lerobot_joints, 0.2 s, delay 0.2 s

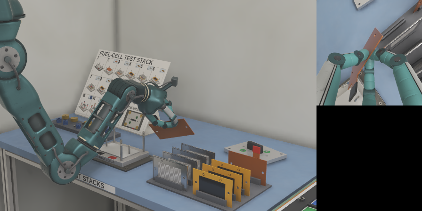R joints -2 18 123 23 -66 143, 606 54 143, 66 1 -75, -61 -58 -54, 0, tips 0 -9 151, 5 3 151, -5 3 152. Torso joints 635. Base. Camera -216 -1256 641, 49 83 -27, 86 -51 0
{"j1.pos": -1.7, "j2.pos": 17.8, "j3.pos": 122.7, "j4.pos": 22.7, "j5.pos": -66.3, "j6.pos": 142.9, "grip.pos": 0, "thumb_x.pos": 0.0, "thumb_y.pos": -9.2, "thumb_z.pos": 151.4, "index_x.pos": 5.4, "index_y.pos": 3.1, "index_z.pos": 151.0, "middle_x.pos": -4.9, "middle_y.pos": 2.9, "middle_z.pos": 151.9, "t1.pos": 635.0, "forward.pos": 0.0, "left.pos": 0.0, "turn_left.pos": 0.0}

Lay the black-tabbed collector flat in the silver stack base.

{"j1.pos": -5.7, "j2.pos": 2.9, "j3.pos": 128.2, "j4.pos": 30.4, "j5.pos": -41.3, "j6.pos": 136.1, "grip.pos": 25, "thumb_x.pos": 0.0, "thumb_y.pos": 17.0, "thumb_z.pos": 133.1, "index_x.pos": -26.2, "index_y.pos": -15.1, "index_z.pos": 121.3, "middle_x.pos": 28.8, "middle_y.pos": -16.4, "middle_z.pos": 119.5, "t1.pos": 635.0, "forward.pos": 0.1, "left.pos": 0.0, "turn_left.pos": 0.0}
